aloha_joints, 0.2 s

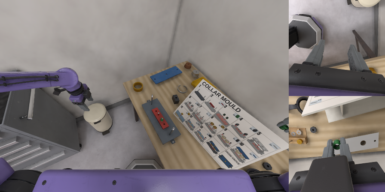R joints 167 30 -52 99 12 -69 -154, 289 -598 1057, -8 15 -99, 87 49 0, 18. L joints 145 49 16 116 -49 -64 -39, 445 314 982, 0 -1 -100, 100 -4 0, 57. Torso joints 815. Base. Head 0 55. Camera 122 0 1521, 57 0 -82, 0 -100 0
[2.531, 0.860, 0.273, 2.018, -0.864, -1.115, -0.674, 0.60, 2.906, 0.519, -0.914, 1.735, 0.211, -1.202, -2.686, 0.19, 0.815, 0.000, 0.000, 0.000, 0.000, 0.959]

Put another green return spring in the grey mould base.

[2.532, 0.861, 0.273, 2.018, -0.862, -1.116, -0.675, 0.60, 2.910, 0.330, -0.864, 1.824, 0.354, -1.290, -2.633, 0.00, 0.815, 0.000, 0.000, 0.000, 0.000, 0.958]
